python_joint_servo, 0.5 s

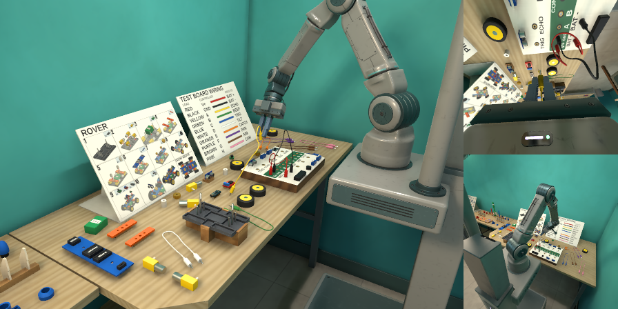R joints 23 30 11 118 38 48 -132, 484 22 176, -1 56 -83, -100 0 2, 11. Torso joints 536. Base. Camera -73 1168 609, 47 -80 -38, -85 -52 2
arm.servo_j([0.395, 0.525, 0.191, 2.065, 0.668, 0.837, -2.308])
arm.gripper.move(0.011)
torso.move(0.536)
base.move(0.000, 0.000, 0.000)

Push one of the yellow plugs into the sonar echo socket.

arm.servo_j([0.555, 0.773, 0.197, 1.974, 0.739, 0.890, -2.572])
arm.gripper.move(0.000)
